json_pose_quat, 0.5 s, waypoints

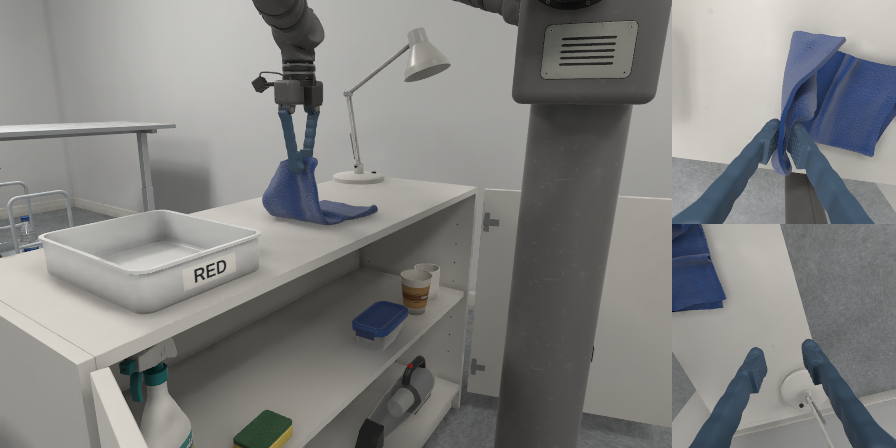R 654 -269 1096, 0 0 -100, 93 -37 0, 40. L 493 41 909, 0 0 -100, -24 -97 0, 6. Camera 84 878 1035, 36 -90 -26, -93 -37 0
{"right": {"position": [0.654, -0.269, 1.096], "rotation": [0.001, -0.828, -0.560, 0.000], "gripper": 0.040}, "left": {"position": [0.493, 0.041, 0.909], "rotation": [0.002, 0.992, -0.122, 0.001], "gripper": 0.006}}

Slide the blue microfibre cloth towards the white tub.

{"right": {"rotation": [0.001, -0.828, -0.560, 0.001]}, "left": {"position": [0.527, 0.133, 0.839], "rotation": [-0.001, 0.993, -0.122, 0.000]}}
